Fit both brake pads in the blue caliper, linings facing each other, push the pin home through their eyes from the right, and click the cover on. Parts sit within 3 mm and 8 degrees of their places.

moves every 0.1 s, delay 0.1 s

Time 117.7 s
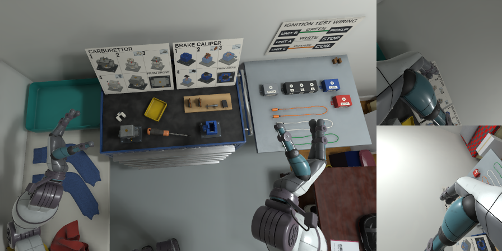C575 R572643285488485598589541518119t521487652i530630654m506630655e608729186 L407695298581483557555487418119t521513652i530370654m506370654e314785201

hold
Ri499500500m500498500
Ri497500500m500476498
Ri494500500m501446482
Ri493500499m502433454
Rm502451448
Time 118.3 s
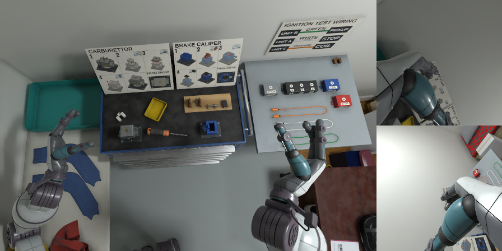C575 R572643285488485598589542518102t521486652i525629653m506589645e608729186 L407695298581483557555487418119t521513652i530370654m506370654e314785201

Rm502479463
hold
Rm501498492
Rm500500494
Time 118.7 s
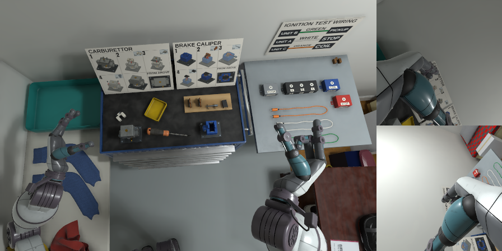C575 R572643285488485598589542518084t521486652i522625654m508555598e608729186 L407695298581483557555487418119t521513652i530370654m506370654e314785201

R500498499 L500497500e509507503
R500491498m500500498e500492499 L501491499e527516508
R501483498e501484497 L502483499e540517511
R501477498e501476496 L501476499e544511511
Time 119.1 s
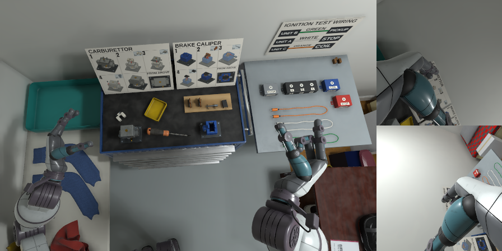C575 R572640285488484598589541518083t521486652i522625654m509555593e608728186 L407693297581483557555487418119t521513652i530370654m506370654e318788202

R500500500 L499502501
hold
hold
R500500499
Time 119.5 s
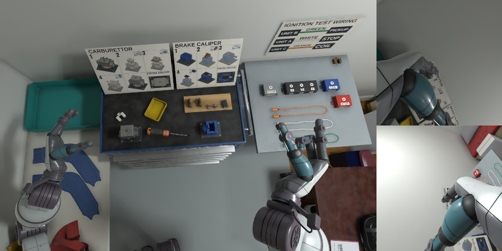C575 R572640285488485598589542518083t521486652i522625654m509554593e608727186 L407693297581483557555487418119t521514652i530370654m506370654e320788203

hold
L500495501
L500474500
L500452500e502463523
